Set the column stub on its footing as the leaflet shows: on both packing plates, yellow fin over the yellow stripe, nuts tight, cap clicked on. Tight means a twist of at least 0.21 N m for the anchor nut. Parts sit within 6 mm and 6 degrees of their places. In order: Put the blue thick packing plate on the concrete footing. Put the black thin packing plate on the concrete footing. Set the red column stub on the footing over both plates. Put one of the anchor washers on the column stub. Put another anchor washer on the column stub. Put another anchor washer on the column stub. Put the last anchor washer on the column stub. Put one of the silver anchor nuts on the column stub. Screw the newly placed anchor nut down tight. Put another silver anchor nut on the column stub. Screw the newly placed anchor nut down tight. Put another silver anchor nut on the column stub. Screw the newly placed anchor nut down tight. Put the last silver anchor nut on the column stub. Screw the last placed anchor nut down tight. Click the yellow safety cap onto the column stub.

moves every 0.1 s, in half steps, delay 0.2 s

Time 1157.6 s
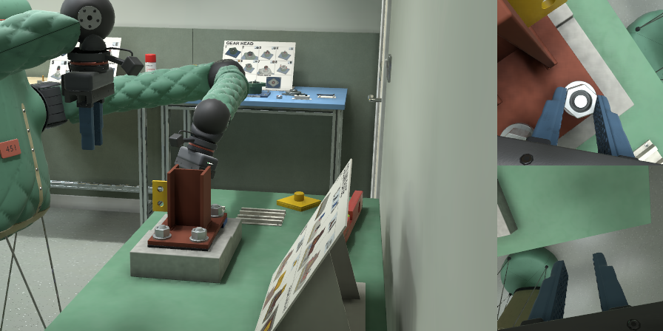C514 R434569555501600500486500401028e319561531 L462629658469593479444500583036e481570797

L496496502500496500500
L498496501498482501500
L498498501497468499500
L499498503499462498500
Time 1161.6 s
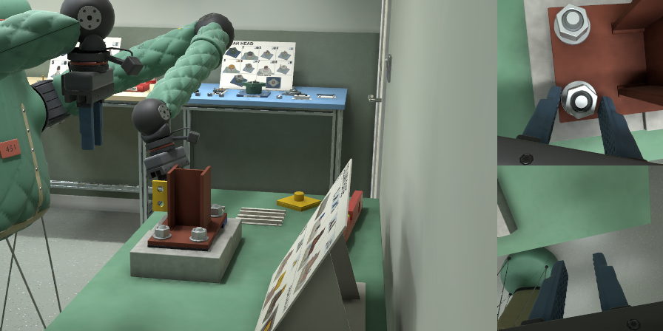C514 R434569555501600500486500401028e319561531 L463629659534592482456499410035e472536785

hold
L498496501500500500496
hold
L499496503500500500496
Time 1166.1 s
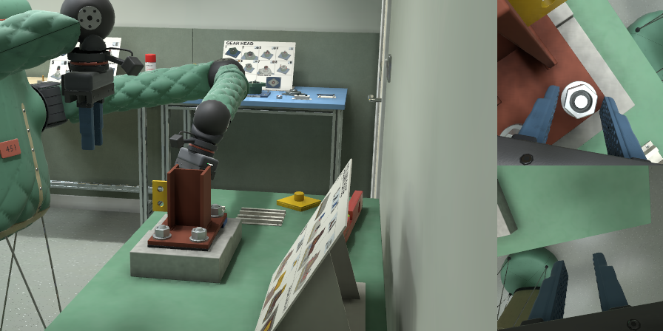C514 R434570555501600500486500401028e319561531 L462629658468593479444500583042e481569797

L496496502499476498500
L499496503500464500500
L499496503500460500500
L499496503500460500500
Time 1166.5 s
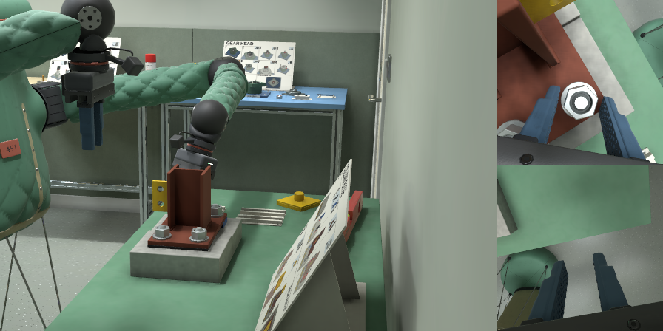C514 R434569555501600500486500401028e319561531 L462629658472593475435500576042e480568798

L499496503498460501500
L499496503498460501500
L499498503500462500500e496478500
L498498501500460500500
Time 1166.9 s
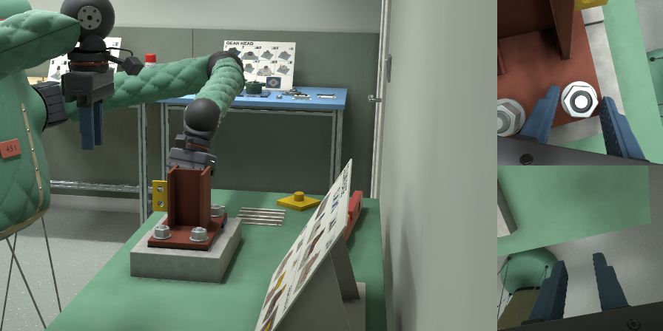C514 R434569555501600500486500401028e319561531 L462629658480592468415500553042e479564802

L498496501500460500500
L499498503500462500500
L499496503499460498500
L497498504500460500500
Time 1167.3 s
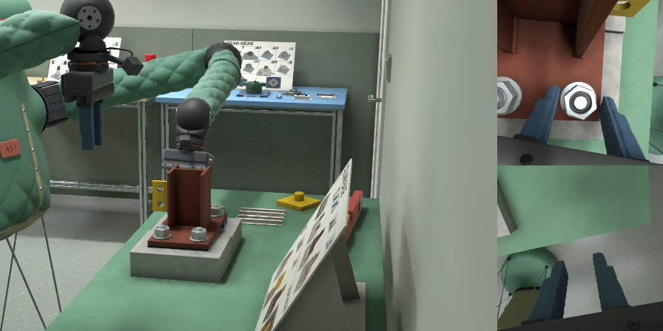C514 R434569555501600500486500401028e319561531 L462629658490593464403499526042e477558803

L499496503500460500500e495474487
L499496503500460500500
L498496501500462500500
L498498501500460500500
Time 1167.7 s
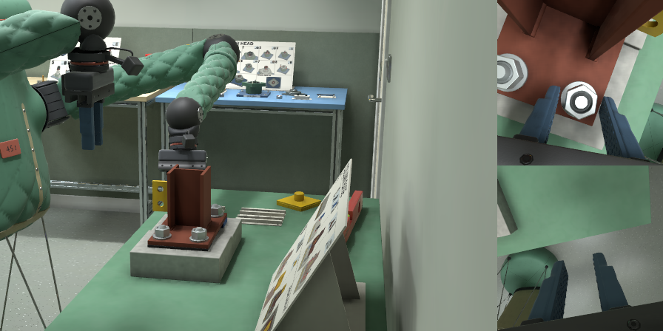C514 R434569555501600500486500401028e319561531 L463629658501593462400500496042e476552803

L499500503500460500500e495476473
L499498503499460498500
L499496503499460498500
L497496504500462500500
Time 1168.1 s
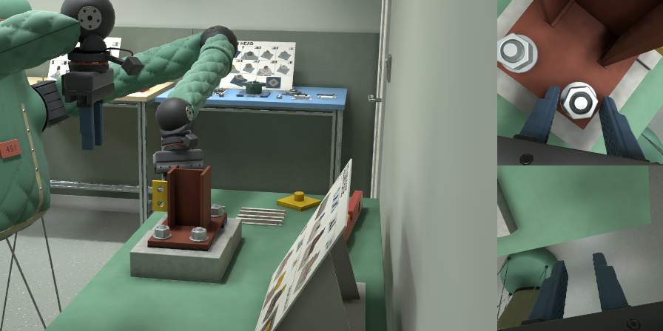C514 R434570555501600500486500401028e319561531 L463629658512592464406499467042e474546799

L497498504500460500500
L497496504500460500500
L499496503500460500500e497484463
L499496503500460500500
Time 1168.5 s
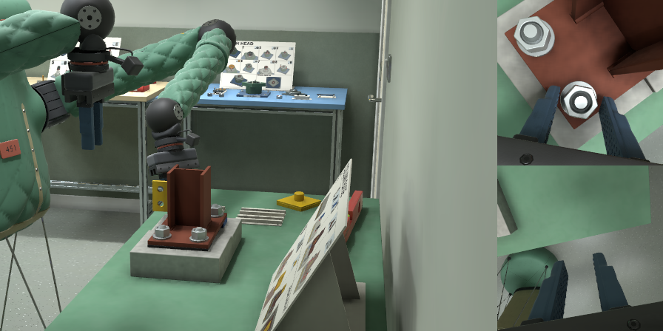C514 R434569555501600500486500401028e319561531 L463629659523592470422500438042e473540794

L499496503500460500500
L497498504500460500500
L499498503500460500500e497488459
L499496503500468500500
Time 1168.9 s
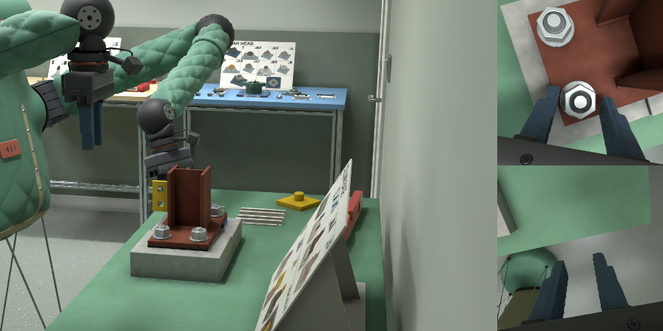C514 R434569555501600500486500401028e319561531 L463629659531592478443499418042e472536787

hold
hold
hold
L499498503500500500496
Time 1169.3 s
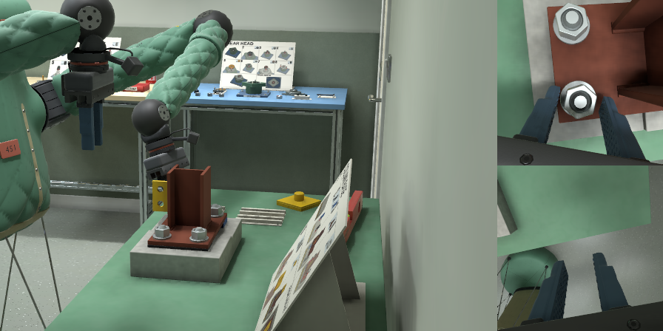C514 R434570555501600500486500401028e319561531 L463629659534593483456499410042e471534784

hold
L497498504
L497496504500500500495
hold
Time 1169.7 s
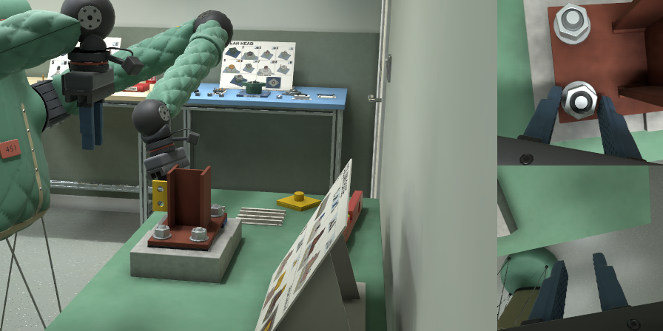C514 R434569555501600500486500401028e319561531 L463629659534593483456499410038e471534784

hold
L499498503500500500496
hold
L499498503499500498496
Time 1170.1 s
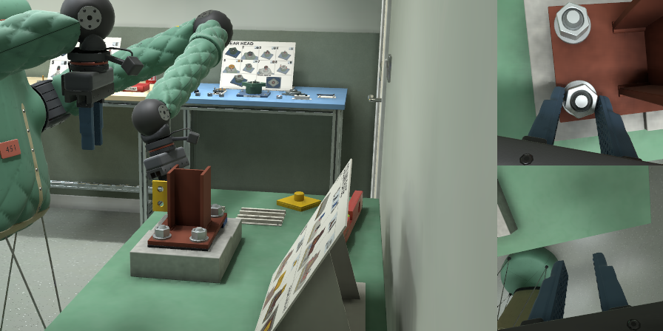C514 R434569555501600500486500401028e319561531 L463629659534593483456499410030e471534784

hold
L499498503500500500500
hold
hold
L499498503500516500500
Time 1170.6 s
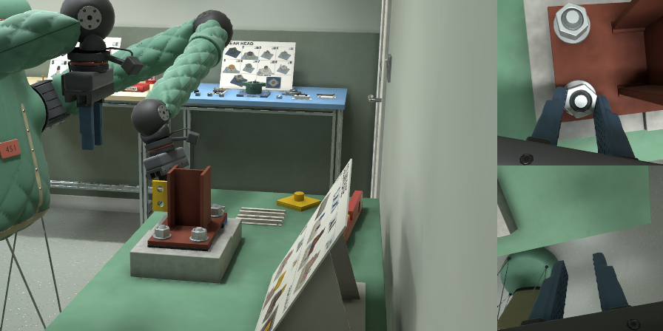C514 R434569555501600500486500401028e319561531 L463629659534592483456499410029e471534784

L499498503500534500500
L499498503500540500500
L499498503500540500500e508520521
L499498503500540500500
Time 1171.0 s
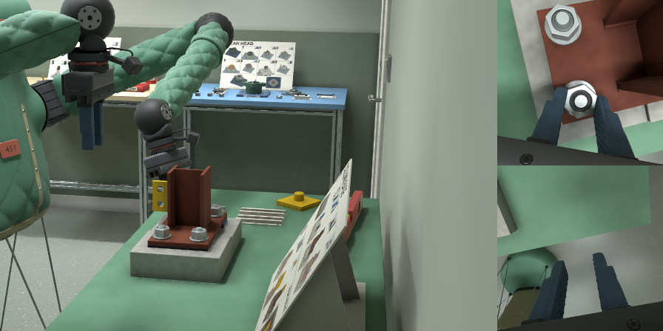C514 R434569555501600500486500401028e319561531 L463629659531592477442499418029e472536787

L499498503500540500500
L499498503500540500500
L499498503500540500500
L499498503500540500500e506524512
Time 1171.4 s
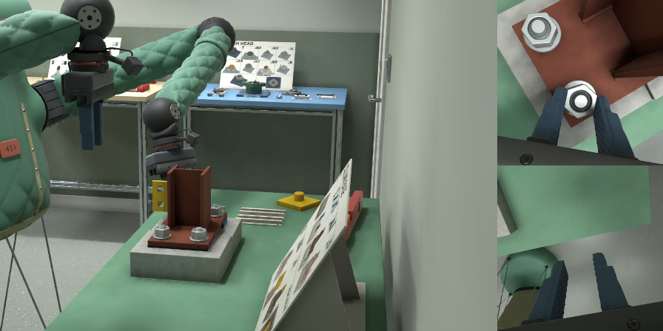C514 R434570555501600500486500401028e319561531 L463629659523592469421499439029e473539793

L499498503499540498500
L499498503499540498500
L499498503502540499500
L499498503502540499500
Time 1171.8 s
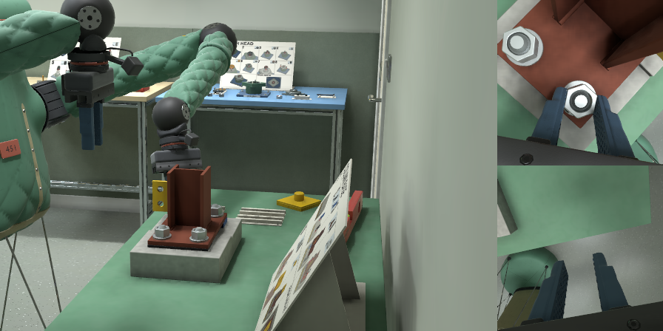C514 R434570555501600500486500401028e319561531 L463629659513592464406499465029e474543799

L498498501499540498500
L498498501499540498500e510532502
L498498501499540498500
L498498501499540498500
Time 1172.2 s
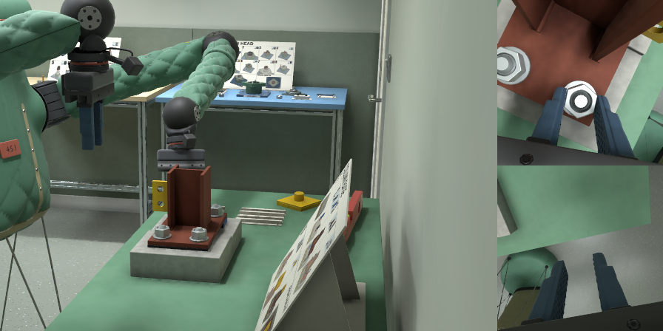C514 R434569555501600500486500401028e319561531 L463629659502593462400500494029e475550802

L498498501499540498500
L498498501499540498500
L498498501499540498500
L498498501499538498500e510530484
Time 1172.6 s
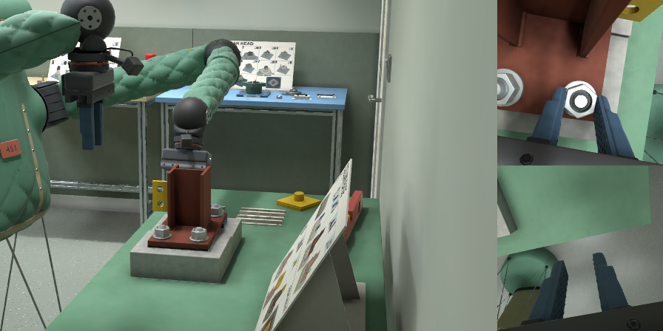C514 R434569555501600500486500401028e319561531 L462629658490593463403500524029e477555803

L498498501500538500500
L499498503499540498500
L499498503499540498500
L499498503500540500500
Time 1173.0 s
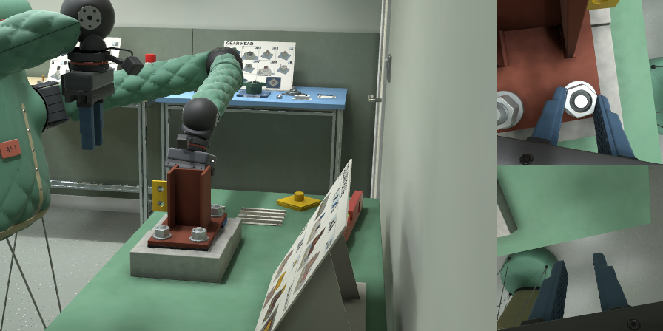C514 R434569555501600500486500401028e319561531 L462629658480593468414500551029e478561802

L496500502500540500500e509524473
L496500502499540498500
L498500501499536498500
L498498501500524500500
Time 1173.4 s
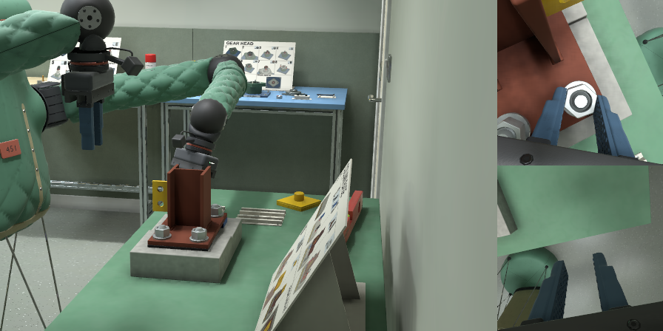C514 R434569555501600500486500401028e319561531 L462629658472593475433500575029e480566799

hold
hold
L498498501500498500514
hold
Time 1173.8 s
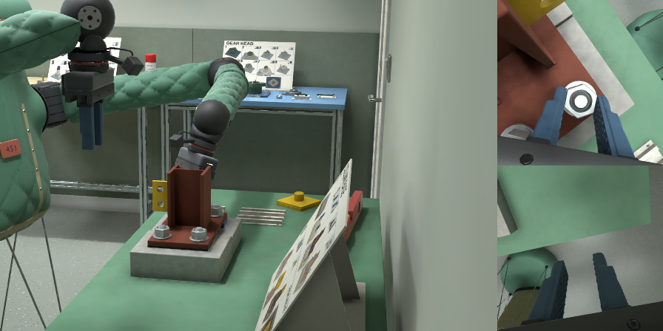C514 R434569555501600500486500401028e319561531 L462629658468593480445500583029e480568797

hold
hold
L497498504497498499500
L498498505497484499500
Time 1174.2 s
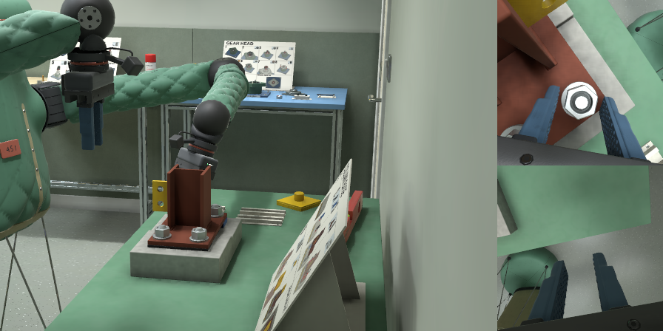C514 R434570555501600500486500401028e319561531 L462629658469593479444499583043e481568796

L500498504500468500500
L501496502500462500500
L498496501500460500500e496484506
L498496501500460500500
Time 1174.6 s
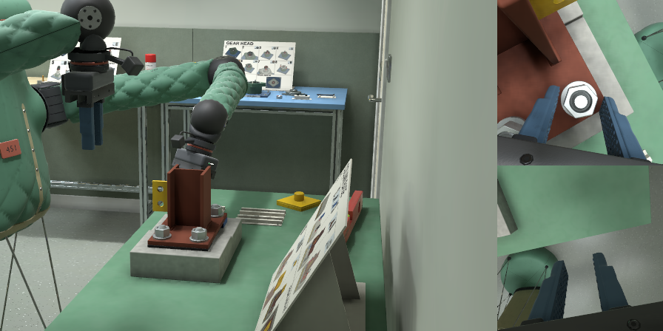C514 R434569555501600500486500401028e319561531 L462629658472593474432500573043e480567799

L498496501500460500500
L499498503500460500500
L499496503500460500500e495474503
L499496503498460501500
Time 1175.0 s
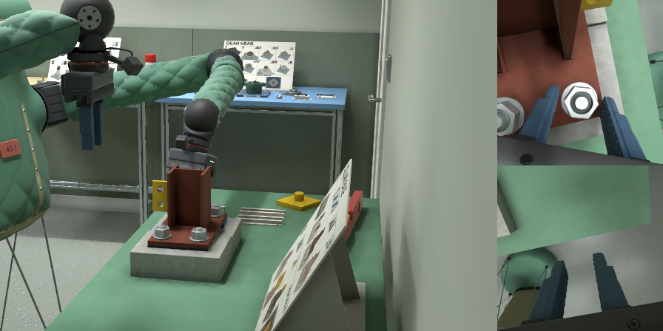C514 R434569555501600500486500401028e319561531 L462629658481593468413500550043e479562802

L497498504499460498500
L497498504499460498500
L499496503500460500500
L501496502500460500500
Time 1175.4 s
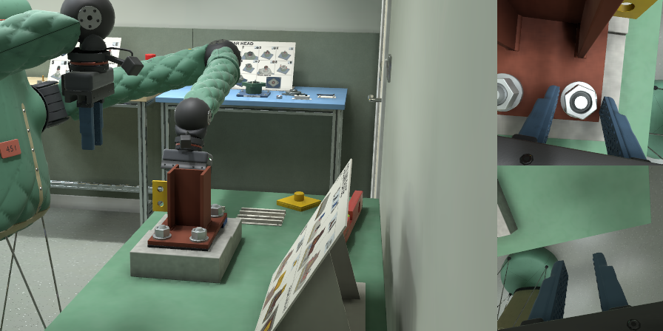C514 R434569555501600500486500401028e319561531 L462629658492593463402500522043e477556803

L499496503500460500500
L499496503500462500500e495474480
L499498503500462500500
L499496503500460500500
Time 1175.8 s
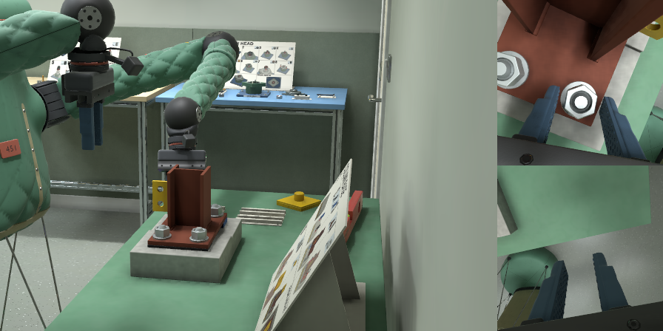C514 R434570555501600500486500401028e319561531 L463629658503593462400500492043e475550802

L497498504500460500500
L497498504499460498500
L499496503499462498500e497480468
L498496501500460500500
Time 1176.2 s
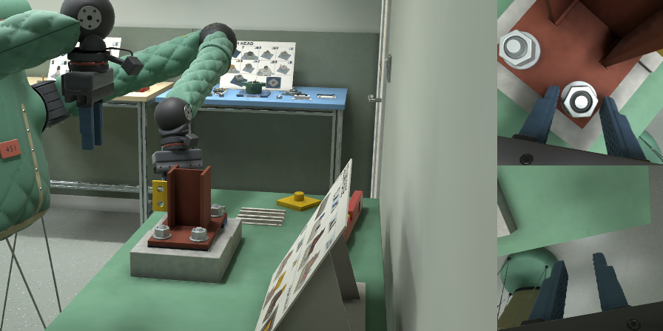C514 R434569555501600500486500401028e319561531 L463629659513593465407500464043e474544799

L497496504500460500500
L497498504500460500500
L499496503500460500500e497486463
L499496503500460500500
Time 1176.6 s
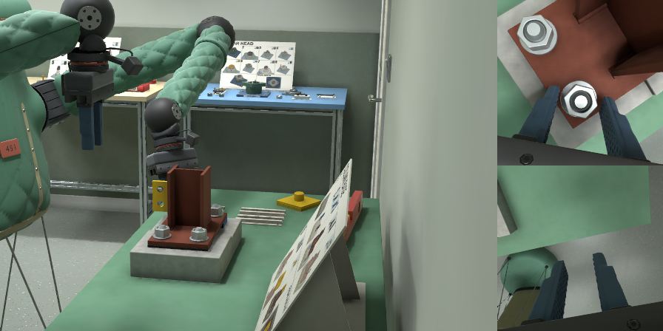C514 R434570555501600500486500401028e319561531 L463629659524592470422500438043e472538794

L499496503500460500500
L497498504500462500500e496488462
L497498504500464500500
L497498504500478500500
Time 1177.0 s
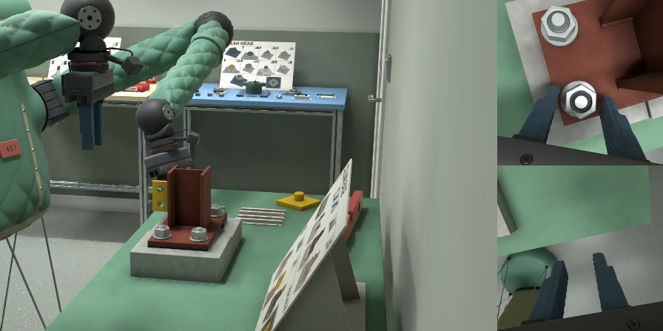C514 R434569555501600500486500401028e319561531 L463629659531592478444499417043e471535788

L499498503500492500500
hold
hold
L499496503500500500496
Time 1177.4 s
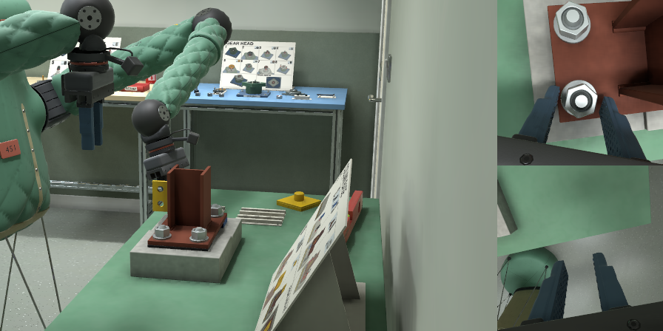C514 R434569555501600500486500401028e319561531 L463629659534593483456499410043e470532784

hold
hold
L499496503499500498496
hold
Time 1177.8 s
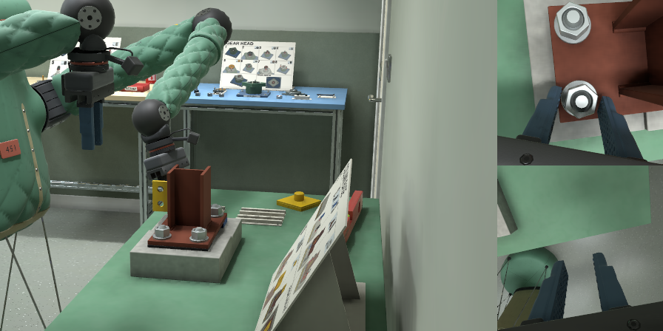C514 R434569555501600500486500401028e319561531 L463629659534593483456499410039e470532784

L497496504500500500500
hold
L498498501500500500496
hold
L499498503500500500496
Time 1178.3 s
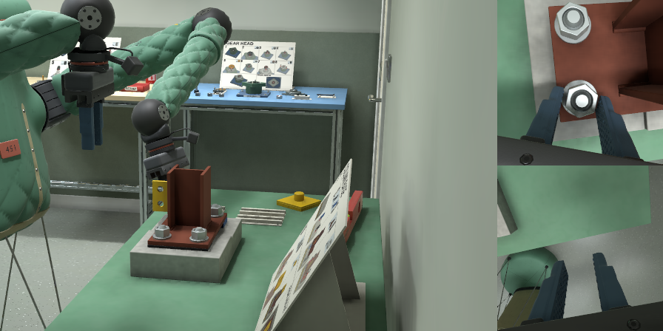C514 R434569555501600500486500401028e319561531 L463629659534592483456499410035e470532784

hold
L499496503500500500496
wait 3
L499496503500516500500
L499496503500534500500
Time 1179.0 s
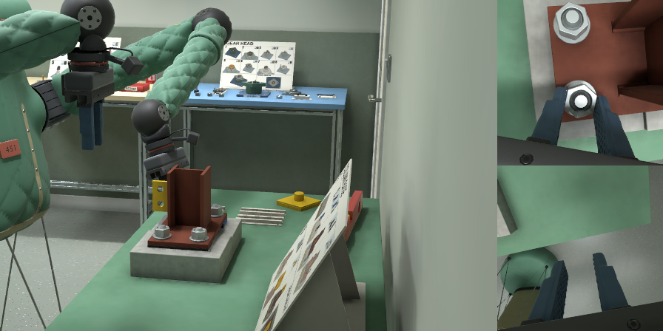C514 R434569555501600500486500401028e319561531 L463629659534593483456500410029e470532783

L499496503500540500500e509522522
L499496503500540500500
L499496503500540500500
L499496503500540500500e509524522
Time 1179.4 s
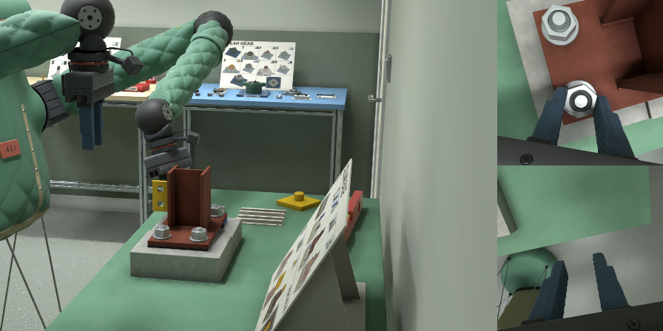C514 R434569555501600500486500401028e319561531 L463629659530593477439500421029e471535788

L499496503500540500500
L499496503500540500500
L501496502499542498500
L500496500499542498500e509526513
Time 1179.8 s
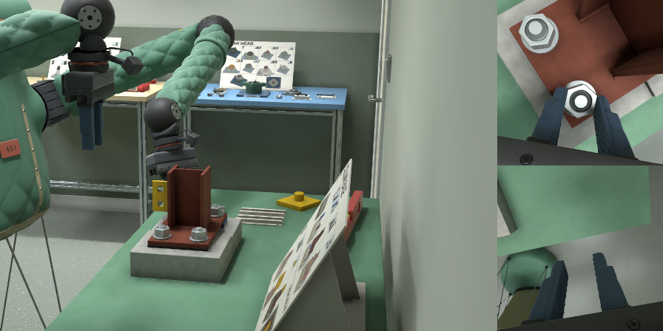C514 R434569555501600500486500401028e319561531 L463629659522593469419500442029e472538794

L498496501500540500500
L498498501499538498500
L498498501499540498500
L499496503500542500500
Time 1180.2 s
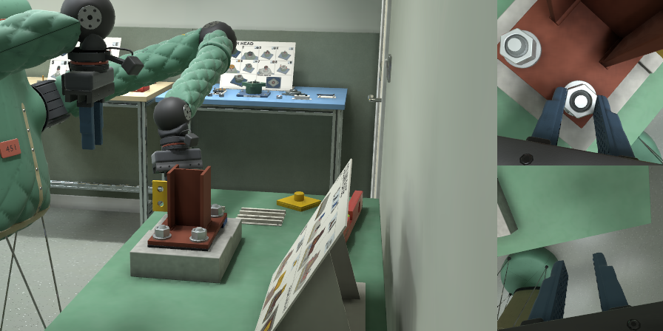C514 R434569555501600500486500401028e319561531 L463629659511593464405500469029e474543799

L498496501500540500500
L498496501499540498500e510532497
L498496501499540498500
L498496501499540498500
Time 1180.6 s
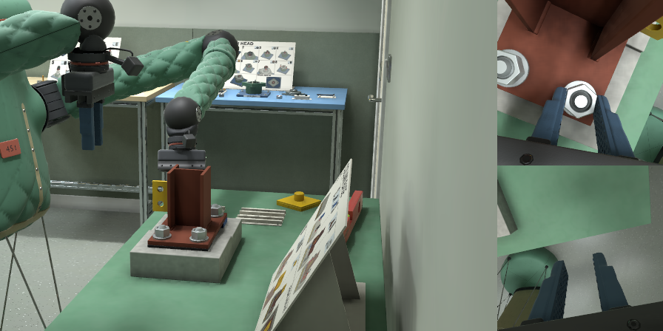C514 R434570555501600500486500401028e319561531 L463629659500593462400500498029e475550802

L498498501499540498500
L498498501497540499500
L498498501497540499500
L498498501500540500500
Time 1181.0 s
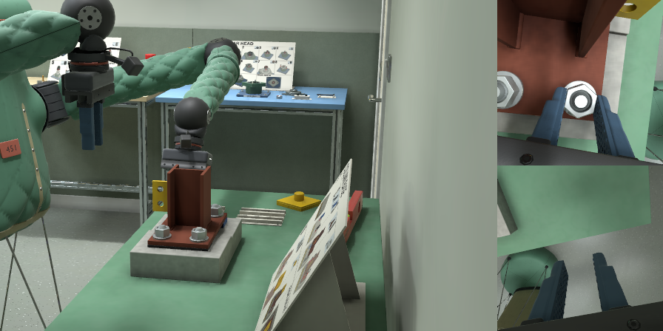C514 R434569555501600500486500401028e319561531 L462629658489593464404500527029e477555803

L498498501500540500500e510528479
L498498501497540499500
L498498501499540498500
L499498503499540498500
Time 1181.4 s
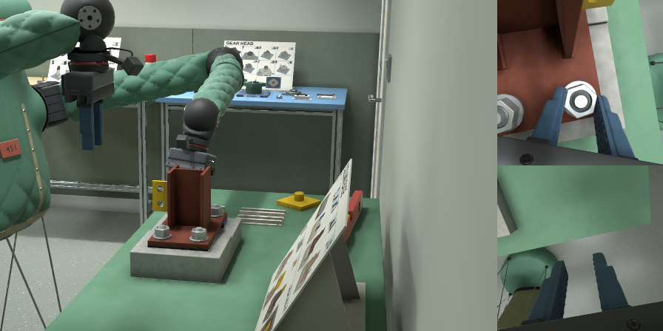C514 R434570555501600500486500401028e319561531 L462629658479593469416499555029e478561802

L499498503497540499500
L499498503498536501500
L499498503500522500500
hold
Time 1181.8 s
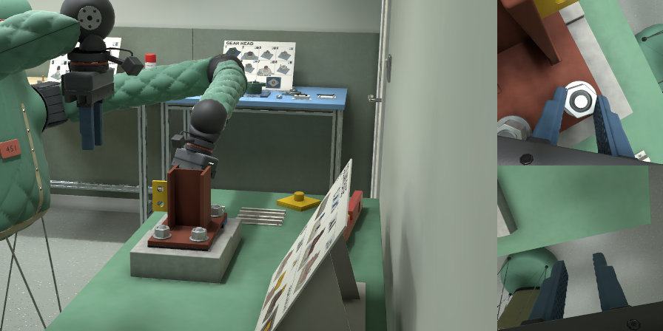C514 R434570555501600500486500401028e319561531 L462629658471593476436500577029e480566798

hold
hold
L499498503500500500514
hold
hold
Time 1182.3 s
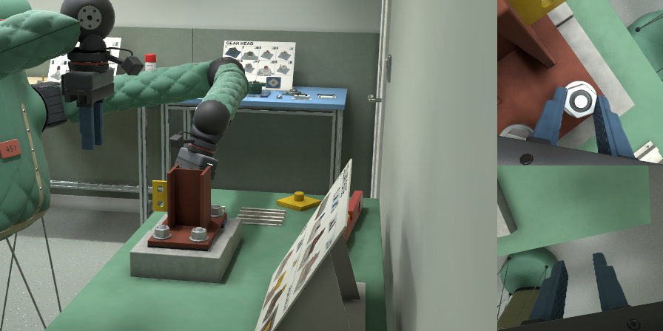C514 R434569555501600500486500401028e319561531 L462629658468593479444500583029e480568797

hold
L499498503499498498500
L496496502499484498500
L496496502500468500500e497488508
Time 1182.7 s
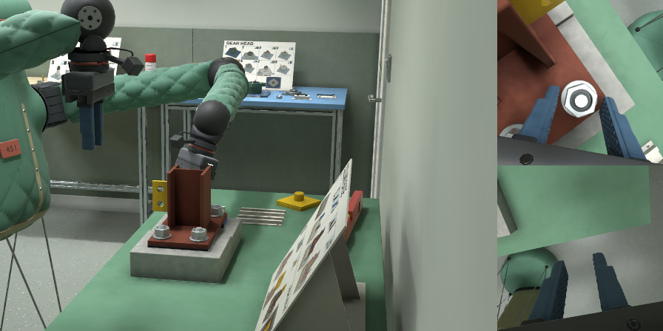C514 R434570555501600500486500401028e319561531 L462629658468593479444500583043e480568797

L498496501500462500500
L499496503498460501500
L499496503498460501500
L499498503500460500500e496480505
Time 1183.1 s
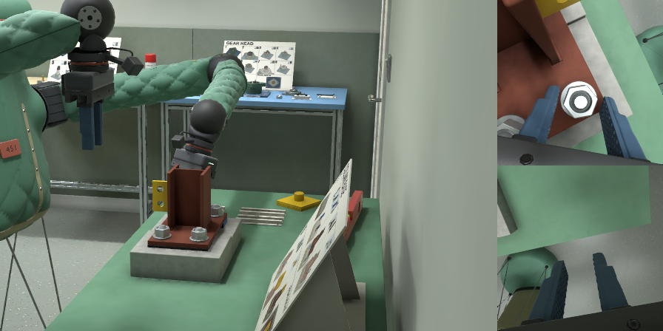C514 R434569555501600500486500401028e319561531 L462629658474593473427500568043e479564800

L498498501500460500500
L498496501500460500500
L499498503500460500500
L499496503499460498500
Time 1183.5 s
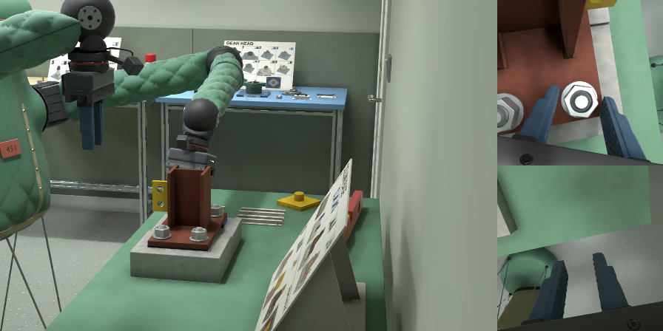C514 R434569555501600500486500401028e319561531 L462629658482593467412500547043e478560802

L499498503499460498500e494472492
L499496503500460500500
L499496503500460500500
L499496503500460500500
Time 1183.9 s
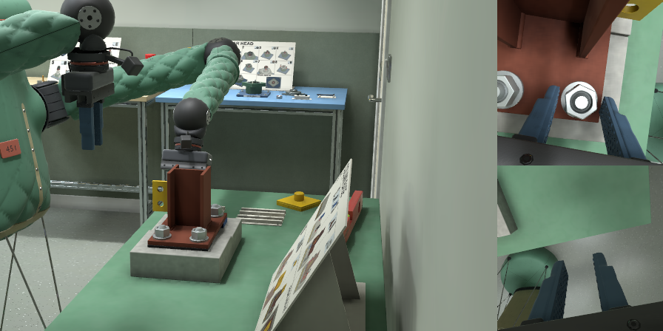C514 R434570555501600500486500401028e319561531 L463629658494593462401500515043e476551803

L496498502500462500500
L498496501500460500500e495472478
L499496503500460500500
L500498504500460500500
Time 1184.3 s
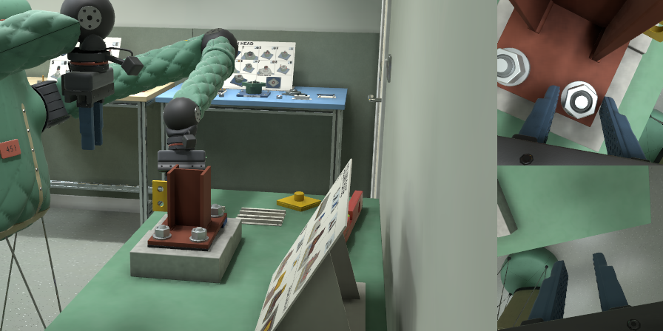C514 R434569555501600500486500401028e319561531 L463629658505593463401500485043e474545800

L497498504500462500500
L497498504500462500500
L499496503499460498500e494478467
L499496503499460498500
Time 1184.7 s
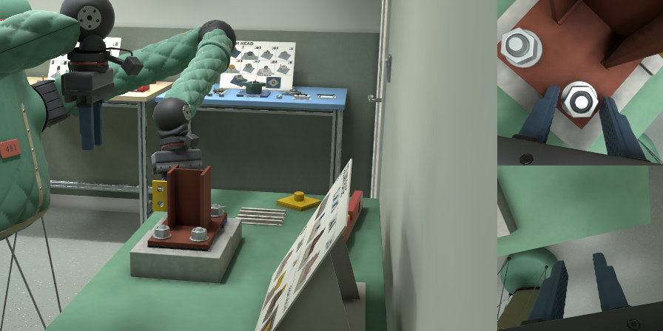C514 R434569555501600500486500401028e319561531 L463629659516593466410499457043e473540796

L497496504500460500500
L500496504500460500500
L499496503500460500500e498486461
L496498502500460500500
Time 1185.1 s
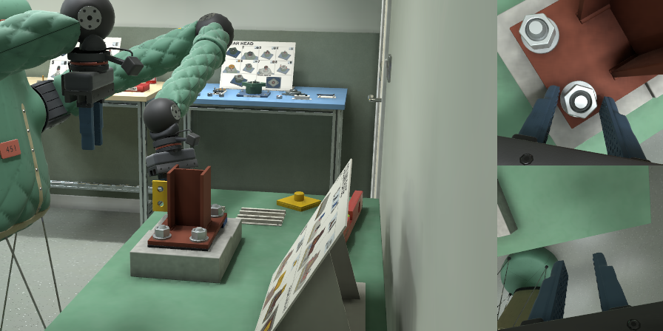C514 R434569555501600500486500401028e319561531 L463629659525592471424500435043e471536792

L497496504500460500500
L499498503500464500500e496492462
L499496503500478500500
hold
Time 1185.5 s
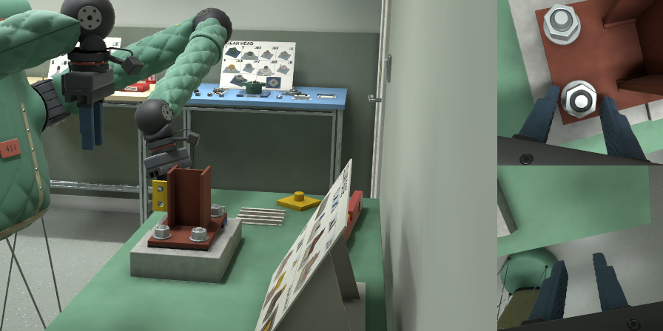C514 R434570555501600500486500401028e319561531 L463629659532592479447499415043e470532786

hold
hold
L498498501500500500496
hold
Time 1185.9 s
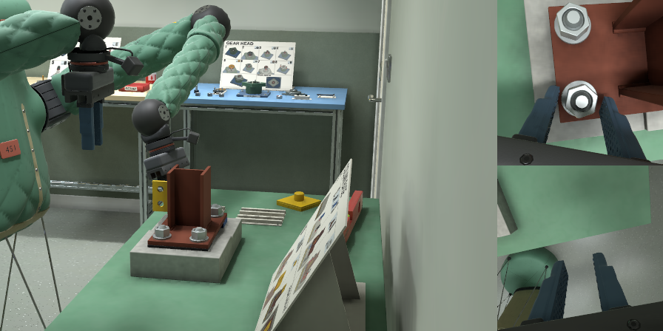C514 R434569555501600500486500401028e319561531 L463629659534593483456499410043e469530783

L498500501
L499498503500500500496
hold
hold
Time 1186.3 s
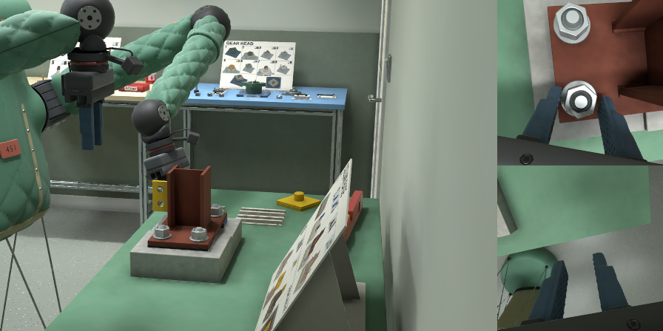C514 R434570555501600500486500401028e319561531 L463629659534593483456499410039e469530783

L499498503500500500496
hold
L498498501499500498496
hold
